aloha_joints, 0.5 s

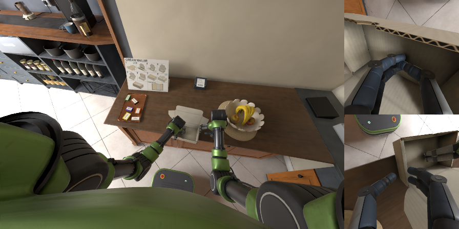R joints -4 4 98 -15 -108 -83, 473 -163 105, 0 42 -91, 14 90 41, 24, tips 0 -21 145, 12 21 146, -12 20 146. L joints -27 5 81 -16 -84 -59, 481 -5 18, 16 -46 -88, 5 89 -45, 0, tips 0 -4 139, 12 -1 143, -12 1 144. Torso joints 764. Base. Camera 96 11 925, 51 9 -86, 18 -98 0
[-0.477, 0.082, 1.421, -0.274, -1.470, -1.026, 0.00, 0.000, -0.004, 0.139, 0.012, -0.001, 0.143, -0.012, 0.001, 0.144, -0.072, 0.064, 1.710, -0.268, -1.878, -1.447, 0.19, 0.000, -0.021, 0.145, 0.012, 0.021, 0.146, -0.012, 0.020, 0.146, 0.764, 0.000, 0.000, 0.000]

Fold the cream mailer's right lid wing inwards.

[-0.479, 0.082, 1.405, -0.279, -1.455, -1.020, 0.00, 0.000, -0.019, 0.128, 0.012, 0.017, 0.134, -0.012, 0.020, 0.133, 0.213, 0.204, 1.453, 0.106, -1.876, -1.523, 0.07, 0.000, -0.013, 0.145, 0.012, 0.013, 0.146, -0.012, 0.012, 0.146, 0.764, 0.000, 0.000, 0.000]
